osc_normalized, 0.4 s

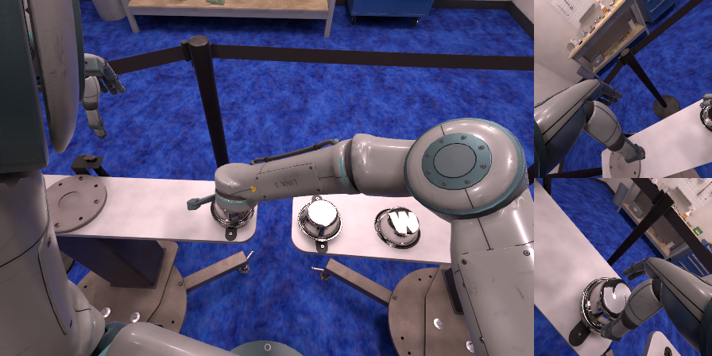R 462 222 73, 0 1 -100, 87 50 0, 93, tips 15 -10 122, 24 103 119, 6 105 123, -9 31 78, -18 32 70. L 429 418 335, 0 0 -100, -94 -33 0, 93, tips 15 10 122, 21 -103 119, 4 -105 123, -13 -106 119, -28 -102 98. Camera 119 21 695, 55 17 -81, 29 -96 0

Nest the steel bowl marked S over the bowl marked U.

[0.001, 0.003, -0.090, 0.000, 0.000, 0.000, -0.91, 0.001, 0.032, 0.006, 0.000, -0.019, 0.006, 0.000, -0.019, 0.000, 0.000, 0.000, 0.000, 0.000, 0.000, 0.000, 0.000, 0.000, 0.000, 0.000, 0.000, 0.000, -1.00, 0.000, 0.000, 0.000, 0.000, 0.000, 0.000, 0.000, 0.000, 0.000, 0.000, 0.000, 0.000, 0.000, 0.000, 0.000]
